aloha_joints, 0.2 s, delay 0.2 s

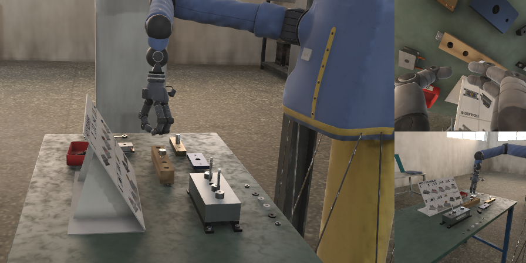R joints 100 44 -104 119 -72 0 60, 676 -166 112, 7 12 -99, -26 96 10, 30, tips 0 -27 159, 15 25 160, -15 26 160. Torso joints 724. Base. Camera 1184 1355 604, -39 -88 -29, -92 39 5
[1.739, 0.765, -1.820, 2.079, -1.263, 0.005, 1.041, 0.20, 0.000, -0.027, 0.159, 0.015, 0.025, 0.160, -0.015, 0.026, 0.160, 0.724, 0.000, 0.000, 0.000]

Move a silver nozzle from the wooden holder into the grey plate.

[1.724, 0.643, -1.828, 2.060, -1.271, 0.020, 1.602, 0.20, 0.000, -0.027, 0.159, 0.015, 0.026, 0.161, -0.015, 0.026, 0.160, 0.725, 0.000, 0.000, 0.000]
